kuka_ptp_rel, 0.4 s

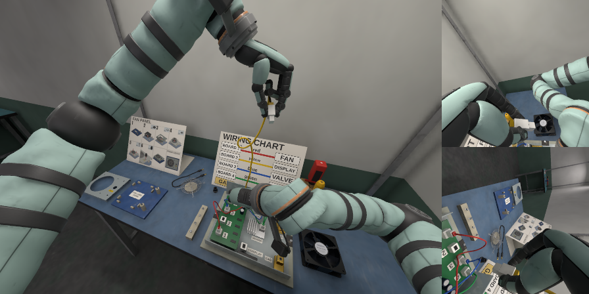R joints 61 43 -48 140 74 -108 46, 390 -53 273, 54 -19 -82, 33 94 0, 7, tips 14 26 104, 14 52 106, 5 38 53. L joints 106 28 -38 75 148 -110 48, 374 -81 550, -34 -8 -94, -24 97 0, 0, tips 8 -29 104, 15 -46 105, 5 -38 53. Torso joints 296. Base. Camera 122 1 644, 82 3 -57, 3 -100 0

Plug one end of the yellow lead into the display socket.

R: PTP_REL {A1 -0.61, A2 0.22, A3 0.05, A4 -0.17, A5 -0.71, A6 0.74, A7 -0.84}
R: GRIP(29.0)
R: SET_thumb({thumb_x -1.0, thumb_y -17.6, thumb_z 0.4})
R: SET_index({index_x -1.4, index_y 18.7, index_z 0.1})
R: SET_middle({middle_x 0.0, middle_y -1.7, middle_z 4.5})
L: PTP_REL {A1 0.08, A2 -0.10, A3 -0.04, A4 -0.07, A5 -0.05, A6 0.02, A7 0.02}
L: GRIP(0.0)
